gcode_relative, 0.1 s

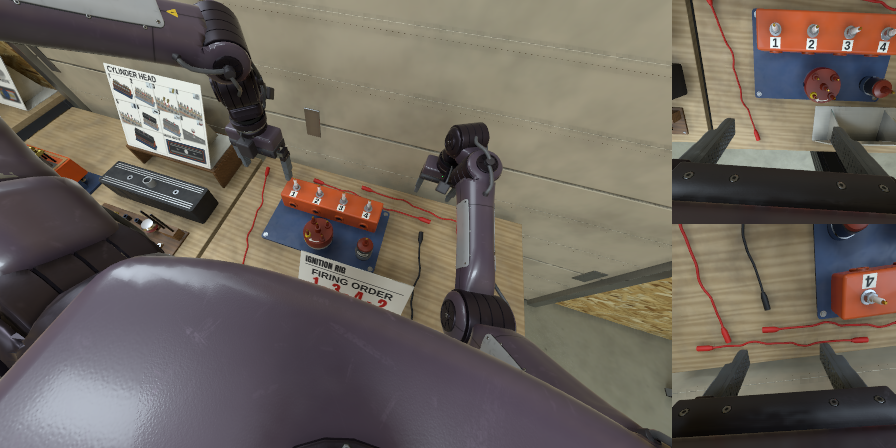R 605 -79 1074, 8 0 -100, 0 100 0, 80. L 427 341 1184, 0 0 -100, 0 -100 0, 110. Base. Camera 117 28 1637, 44 18 -88, 38 -93 0

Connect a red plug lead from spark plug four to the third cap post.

T1 G91 G1 X4.6 Y-6.4 Z-5.8 A0.1 B-3.6 C-0.1 S82.5
